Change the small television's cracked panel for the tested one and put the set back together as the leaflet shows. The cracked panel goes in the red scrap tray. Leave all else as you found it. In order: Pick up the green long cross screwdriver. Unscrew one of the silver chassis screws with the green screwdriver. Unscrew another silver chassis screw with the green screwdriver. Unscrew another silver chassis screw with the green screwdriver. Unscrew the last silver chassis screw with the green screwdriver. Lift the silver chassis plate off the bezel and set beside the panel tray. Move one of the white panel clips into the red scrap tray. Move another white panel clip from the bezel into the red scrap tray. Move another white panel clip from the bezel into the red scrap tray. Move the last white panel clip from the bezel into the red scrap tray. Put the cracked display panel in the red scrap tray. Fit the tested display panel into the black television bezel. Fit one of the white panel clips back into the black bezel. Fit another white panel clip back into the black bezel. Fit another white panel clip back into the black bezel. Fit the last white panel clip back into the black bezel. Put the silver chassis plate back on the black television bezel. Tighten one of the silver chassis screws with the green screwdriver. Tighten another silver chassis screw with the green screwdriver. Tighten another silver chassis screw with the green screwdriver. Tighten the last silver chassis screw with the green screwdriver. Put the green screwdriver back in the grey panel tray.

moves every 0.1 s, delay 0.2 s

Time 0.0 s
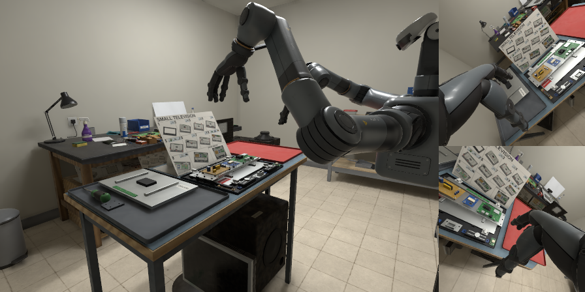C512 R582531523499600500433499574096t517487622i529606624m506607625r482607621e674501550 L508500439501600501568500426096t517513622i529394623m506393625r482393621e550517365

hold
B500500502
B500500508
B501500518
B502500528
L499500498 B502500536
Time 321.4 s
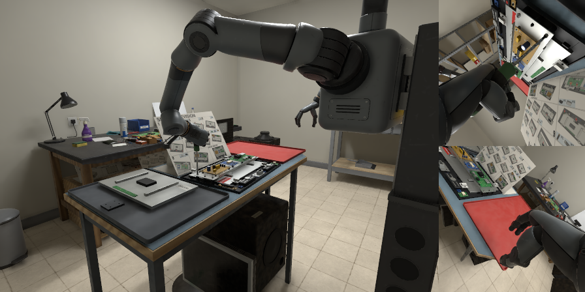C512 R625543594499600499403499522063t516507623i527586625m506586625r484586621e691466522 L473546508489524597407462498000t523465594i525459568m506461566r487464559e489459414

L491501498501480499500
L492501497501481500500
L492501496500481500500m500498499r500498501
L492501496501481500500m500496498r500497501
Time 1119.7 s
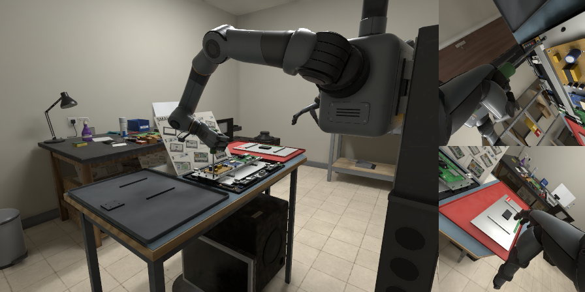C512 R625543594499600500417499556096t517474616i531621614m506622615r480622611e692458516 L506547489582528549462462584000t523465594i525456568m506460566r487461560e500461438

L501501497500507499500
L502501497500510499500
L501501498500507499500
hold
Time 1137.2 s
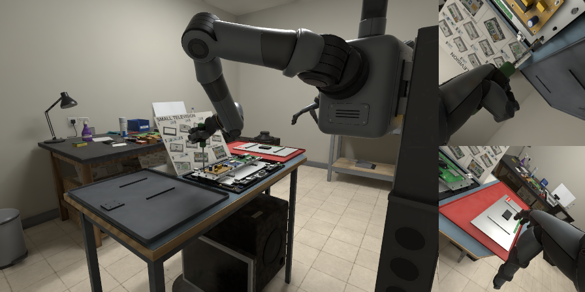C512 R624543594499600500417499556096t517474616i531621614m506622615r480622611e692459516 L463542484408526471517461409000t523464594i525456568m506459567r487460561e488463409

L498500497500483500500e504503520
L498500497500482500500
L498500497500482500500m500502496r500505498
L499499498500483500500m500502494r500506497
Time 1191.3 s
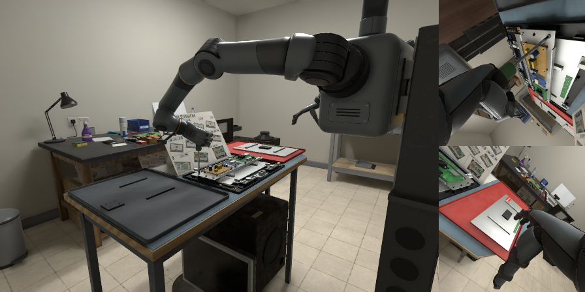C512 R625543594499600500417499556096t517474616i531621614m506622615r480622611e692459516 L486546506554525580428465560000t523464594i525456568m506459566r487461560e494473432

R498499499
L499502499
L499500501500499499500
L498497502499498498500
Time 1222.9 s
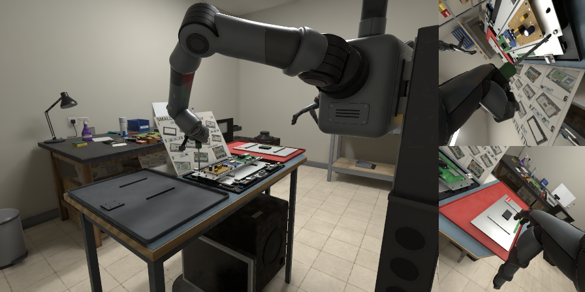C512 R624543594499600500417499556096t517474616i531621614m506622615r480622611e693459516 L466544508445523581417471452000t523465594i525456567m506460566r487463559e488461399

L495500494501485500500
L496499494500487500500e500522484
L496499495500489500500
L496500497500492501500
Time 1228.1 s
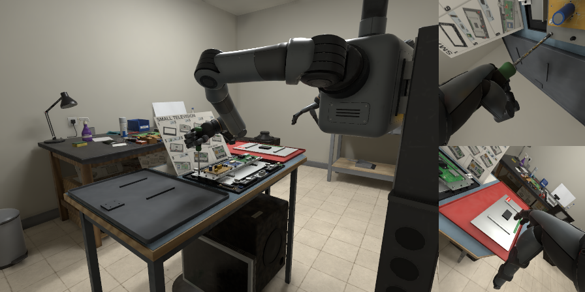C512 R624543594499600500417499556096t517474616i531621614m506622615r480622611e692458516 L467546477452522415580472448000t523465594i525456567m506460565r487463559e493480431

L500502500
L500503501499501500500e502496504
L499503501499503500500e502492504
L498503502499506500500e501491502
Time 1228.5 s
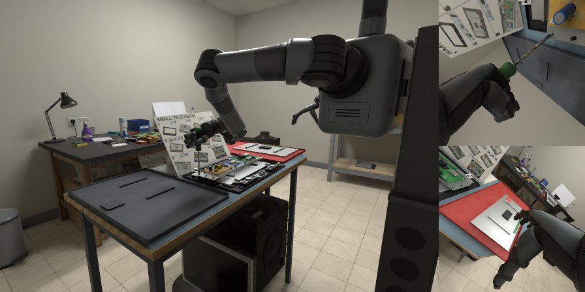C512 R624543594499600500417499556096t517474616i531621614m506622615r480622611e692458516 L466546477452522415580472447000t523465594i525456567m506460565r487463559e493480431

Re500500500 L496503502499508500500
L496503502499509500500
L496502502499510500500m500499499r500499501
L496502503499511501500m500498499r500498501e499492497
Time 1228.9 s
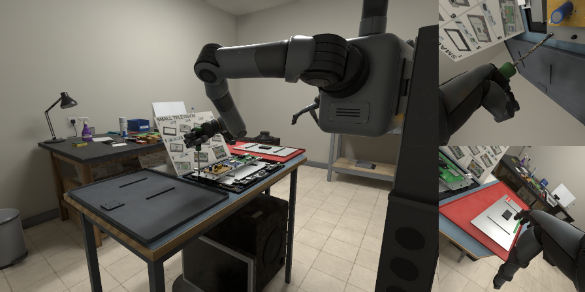C512 R624543594499600500417499556096t517474616i531621614m506622615r480622611e692458516 L465546478444522420575472440000t523465594i525456567m506461565r487463559e493476431

L495501505499515501500m500497498r500497502e497493492
L494502507499518500500m500497497r500496501e494496485
L494502508499519500500m500498496e495495486
L495502508499520500500m500498495
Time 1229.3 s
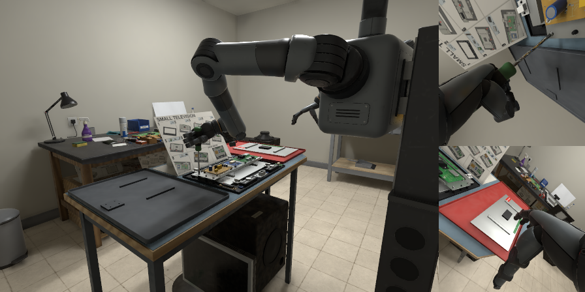C512 R624543594499600500417499556096t517474616i531621614m506622615r480622611e692458516 L462546480430522432562472427000t523464594i525456568m506460566r487462560e492473427

L496502509500520500500
L496502509500520500500
L497502509499520500500
L498503508499520500500e494503478
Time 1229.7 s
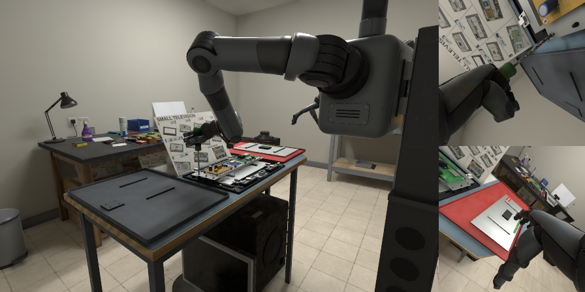C512 R624543594499600500417499556096t517474616i531621614m506622615r480622611e692459516 L459546485414522455539472412000t523464594i525456568m506459566r487462560e490470421

L499503508500520500500e493507473
L499502507500520500500e495504474
L500502508500520500500e496505474
L500502509500520500500e497505475
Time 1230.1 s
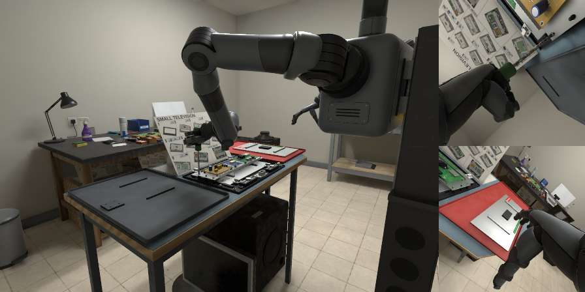C512 R624543594499600500417499556096t517474616i531621614m506622615r480622611e692458516 L458546490404522481512472405000t523464594i525456568m506459566r487462560e487470412

L501502509500520501500
L501502509500520501500
L501503509500520500500
L502503509500520500500
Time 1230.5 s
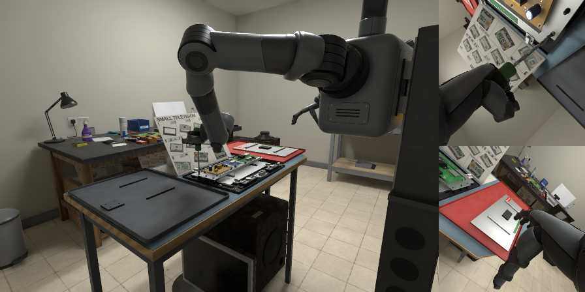C512 R624543594499600500417499556096t517474616i531621614m506622615r480622611e692458516 L458546495403521510484472405000t523464594i525456568m506459566r487461560e486471402

L503503508500520500500
L504503506499519500500
L502503503499512500500
hold
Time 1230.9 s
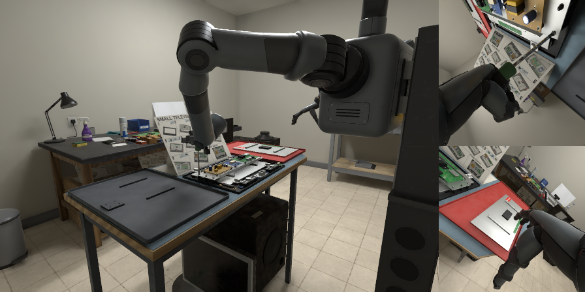C512 R624543594499600500417499556096t517474616i531621614m506622615r480622611e692458516 L459546500410521537458473413000t523464594i525456568m506459566r487461560e486471395

hold
hold
L503502503500509501500e500501497
L506502506501517500500e500503493
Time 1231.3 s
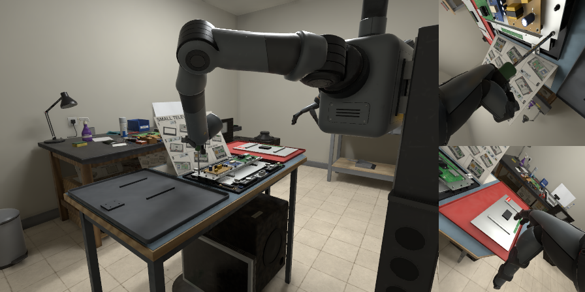C512 R624543594499600500417499556096t517474616i531621614m506622615r480622611e692458516 L459546501412522543452472417000t523464594i525456568m506459566r487461560e486472393

Re501503499 L506502506500519500500e500504493
L505503504499518500500e501496501
L506503504499518500500e501487510
L507502505500518500500
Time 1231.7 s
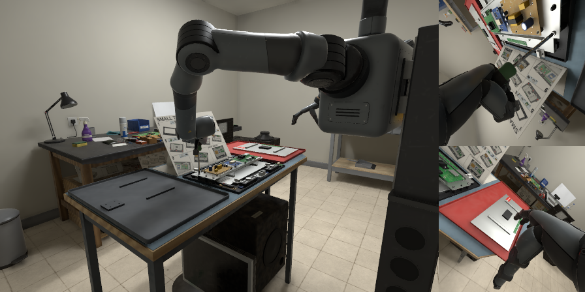C512 R624543594499600500417499556096t517474616i531621614m506622615r480622611e692458516 L462546505424521562435473429000t523464594i525456568m506460566r487461560e486472391

L508503505499519500500
L508503504499519500500
L508503503499519500500
L509502502500520500500
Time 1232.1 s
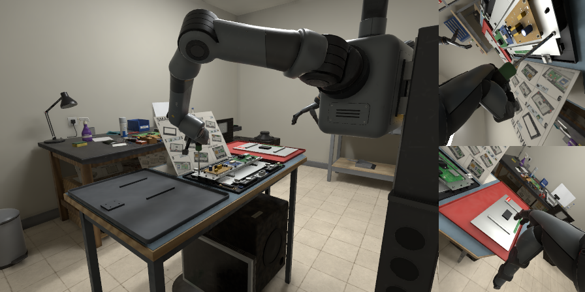C512 R624543594499600500417499556096t517474616i531621614m506622615r480622611e692459516 L466546508444521580418472450000t523464594i525456568m506460566r487461560e487465397

L509502501500520500500
L509502500500519500500
L509502500500519500500
L509501500500519500500
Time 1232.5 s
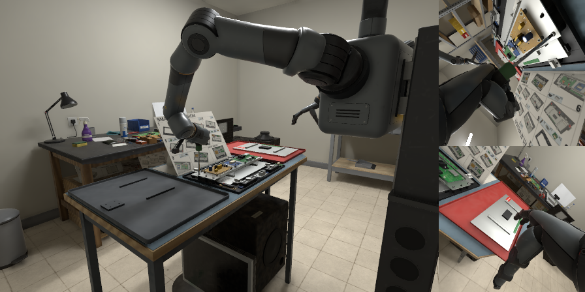C512 R624543594499600500417499556096t517474616i531621614m506622615r480622611e693459516 L471546510470522593407472476000t523464594i525456568m506460566r487461560e488461406

L509501500501519500500
L509501499501520500500
L510501498500520500500
L509501498500519500500
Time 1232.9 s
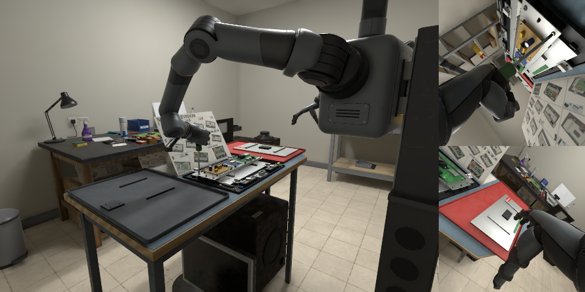C512 R624543594499600500417499556096t517474616i531621614m506622615r480622611e693459516 L476546510497521598404472503000t523465594i525456568m506459566r487461560e489463414

L509501497501519500500
L509502497501519500500
L509502496500520500500
L508502495500520499500
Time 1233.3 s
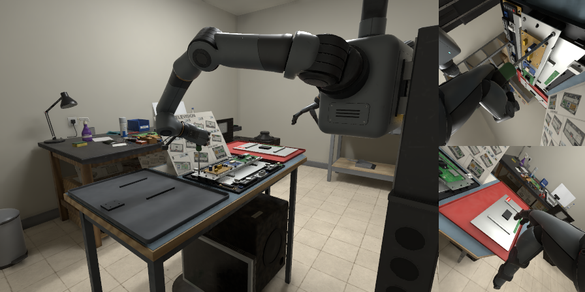C512 R624543594499600500417499556096t517474616i531621614m506622615r480622611e693459516 L481546509525522594409472531000t523465594i525456568m506460566r487461560e490468422

L507502495501519499500
L507502496501519499500
L505502497501513499500
L502502498
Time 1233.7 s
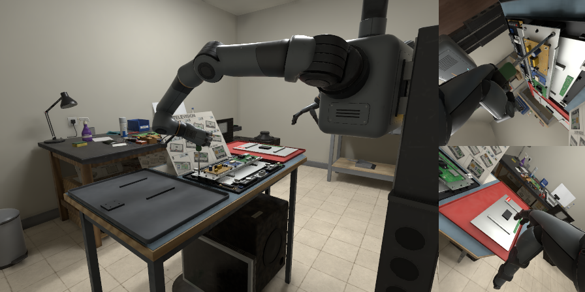C512 R624543594499600500417499556096t517474616i531621614m506622615r480622611e693459516 L486546507551522583422472556000t523465594i525456568m506460566r487461560e493475431

hold
hold
L497499501501499497500
L495496502500498496500
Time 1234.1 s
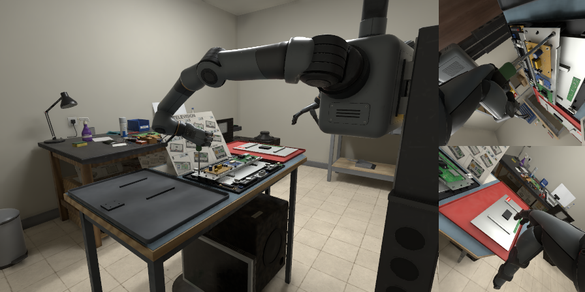C512 R625543594499600500417499556096t517474616i531621614m506622615r480622611e692459516 L487546506557523579426472562000t523465594i525456568m506460566r487461560e495478434

L496493502500498497500
L498492502500497499500
L498493502500491500500
L496496503500484500500
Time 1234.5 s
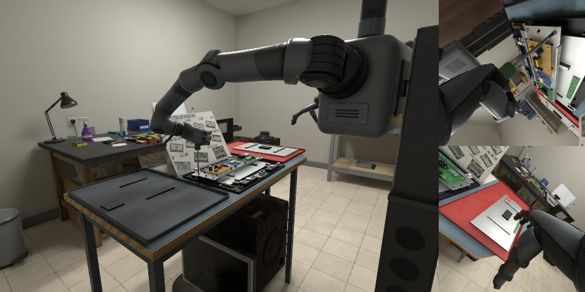C512 R624543595499600500417499556096t517474616i531621614m506622615r480622611e692459516 L485545507556521580423476560000t523465594i525456567m506459566r487461560e495479434

L493498503500482500500
L492499502500482500500
L492500502500481500500
L492499503500481500500m500500497r500503498
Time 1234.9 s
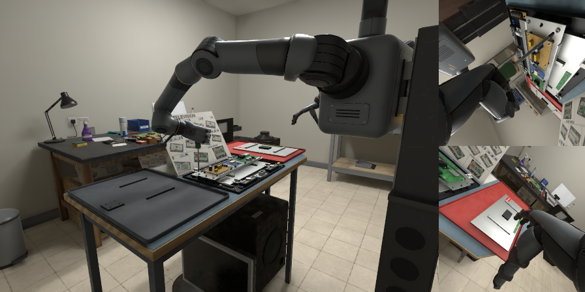C512 R624543594499600500417499556096t517474616i531621614m506622615r480622611e692459516 L482543509536521591412476541000t523465594i525456567m506459566r487460561e492472427

L492500502500482500500m500500496r500505497
L492500501500482500500m500500495r500505497
L492501500500482500500m500499494r500504496
L492500500500482500500r500501498
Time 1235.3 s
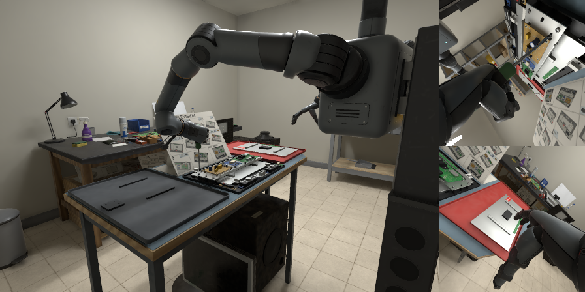C512 R624543594499600500417499556096t517474616i531621614m506622615r480622611e692459516 L477543510510521597404476514000t523465594i525457567m506460566r487464559e490466419

L492500499499482500500r500498499
L492499498499482501500
L492499498500482500500
L492500497500481500500
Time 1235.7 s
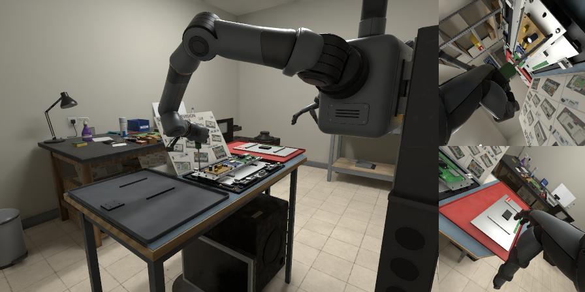C512 R624543594499600500417499556096t517474616i531621614m506622615r480622611e692459516 L472544510482521596404476488000t523465594i525457567m506461565r487465558e489462411

L492500496500481500500e497503476
L493498496500482500500e497506476
L493498495500482500500e498509477
L494499495500482500500
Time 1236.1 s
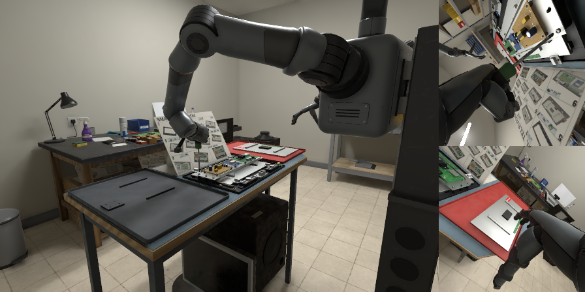C512 R624543594499600500417499556096t517474616i531621614m506622615r480622611e692459516 L468543508456521587411476461000t523465594i525457567m506461565r487465558e488461402

L495499495500482500500
L495499495500482500500e498523477
L495500494500483500500
L495500494501484500500
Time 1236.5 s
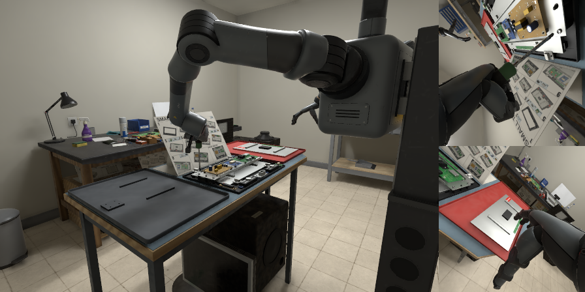C512 R624543594499600500417499556096t517474616i531621614m506622615r480622611e693459516 L464543506434521572425476438000t523465594i525457567m506461565r487464558e487467392

L496501495501489500500
L497500498
L499499500500499501500
L500500500
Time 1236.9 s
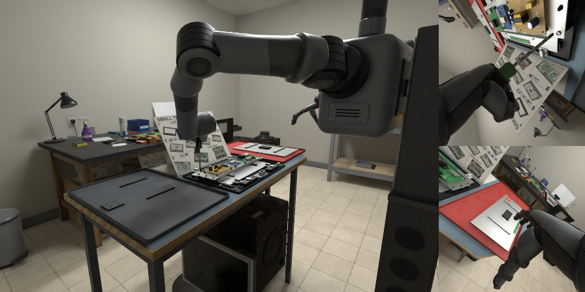C512 R624543594499600500417499556096t517474616i531621614m506622615r480622611e692458516 L462543503421522558439476425000t523465594i525456567m506461565r487464558e487474386

hold
hold
L499499498501494500500
L497499496501486500500
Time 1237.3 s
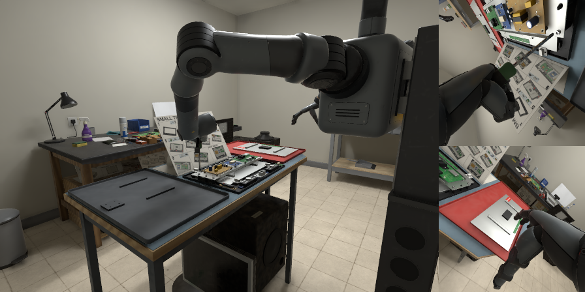C512 R624543594499600500417499556096t517474616i531621614m506622615r480622611e692458516 L462543503421521557439475425000t523465594i525456567m506461565r487464558e487474386

L495500493500482500500
L495501492499481500500
L497501491500481500500
L498500491500481500500
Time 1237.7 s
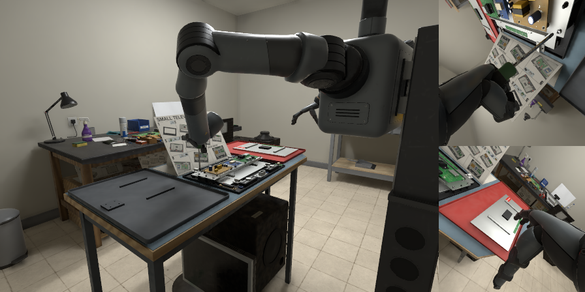C512 R624543594499600500417499556096t517474616i531621614m506622615r480622611e692458516 L460543500411521540455476414000t523465594i525456567m506461565r487464558e487474389

L498500491500481500500
L498500491500481500500e499501518
L499500491500481500500
L500499492500481500500
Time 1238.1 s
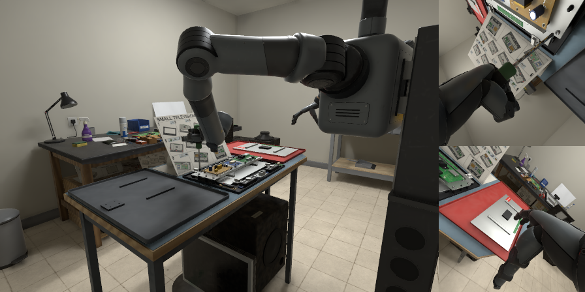C512 R624543594499600500417499556096t517474616i531621614m506622615r480622611e692458516 L458544495403521514481476405000t523465594i525456567m506461565r487464558e486475394

L500500492500481500500
L501500492500481501500
L501500492500481500500
L501499492500481500500
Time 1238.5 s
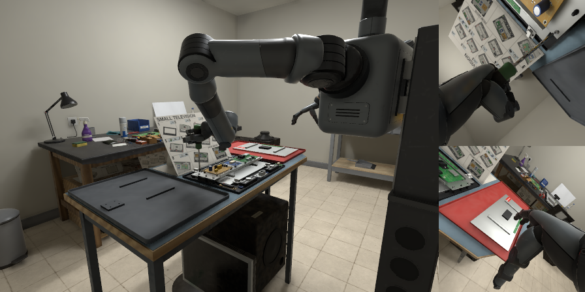C512 R624543594499600500417499556096t517474616i531621614m506622615r480622611e692458516 L458544490403521487508476403000t523465594i525456567m506461565r487464558e486476401

L502498492500481500500e502505520
L503498492500481500500
L503498492500481500500
L504499492500481500500
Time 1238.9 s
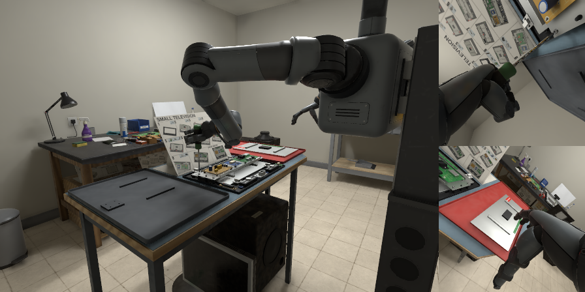C512 R624543594499600500417499556096t517474616i531621614m506622615r480622611e692458516 L459544485411521461534475409000t523465594i525456567m506461565r487464558e486480409

L504498493500481501500
L505499494500481500500
L506501494500481500500
L507501494500482500500e506509517
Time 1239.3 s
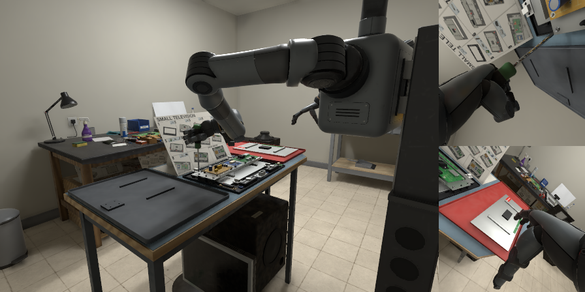C512 R624543594499600500417499556096t517474616i531621614m506622615r480622611e692458516 L461543481425521437559475423000t523465594i525456567m506461565r487464558e488484416

L506500495501484500500e505506514
L505499497501487500500e505503513
L504499498500490500500e505495514
L503500498500492500500e504488513
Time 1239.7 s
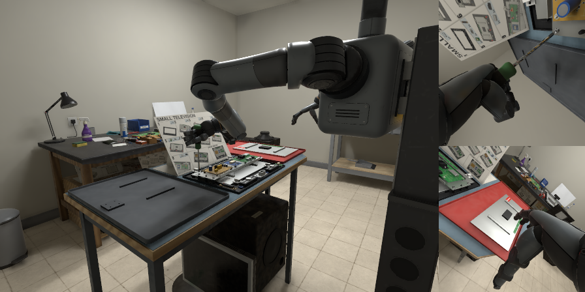C512 R624543594499600500417499556096t517474616i531621614m506622615r480622611e692459516 L465544478444521420576476440000t523465594i525456567m506461565r487464558e490488423

Re500502499 L501500498500495500500e502490508
hold
hold
hold
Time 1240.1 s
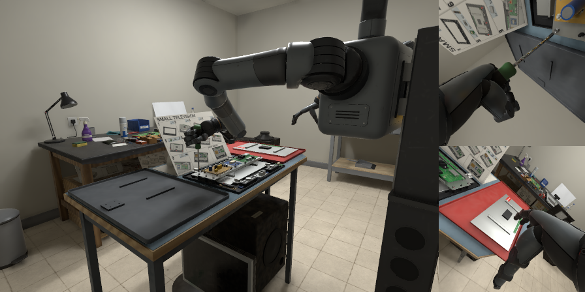C512 R624543595499600500417499556096t517474616i531621614m506622615r480622611e693459516 L466543477452520415582475448000t523465594i525456567m506461565r487464558e492485428

L500501500
L501503501500500501500e502496504
L502504501e503494507
L503502501e502495505
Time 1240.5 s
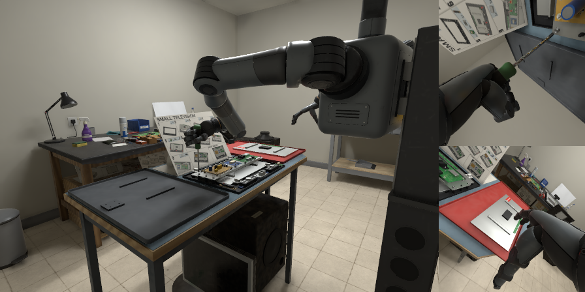C512 R624543594499600500417499556096t517474616i531621614m506622615r480622611e692459516 L466544477452521415582475448000t523465594i525456567m506461565r487464558e492485428

L502502500500500500500e502494504
L500503499e502494504
Re501501500 L500502499e502495503
L500503499e501496503
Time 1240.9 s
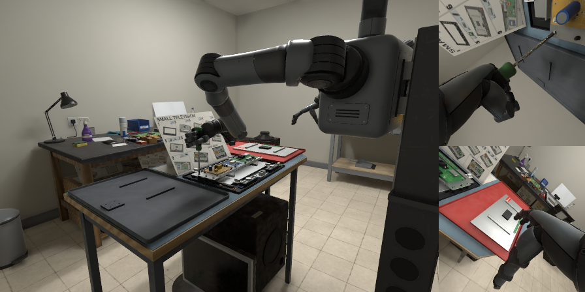C512 R624543594499600500417499556096t517474616i531621614m506622615r480622611e692458516 L467545477452520414582476448000t523465594i525456567m506461565r487464558e493482431

hold
Lm500498499r500497501
Lm500497499r500495502
Lm500496498r500494503
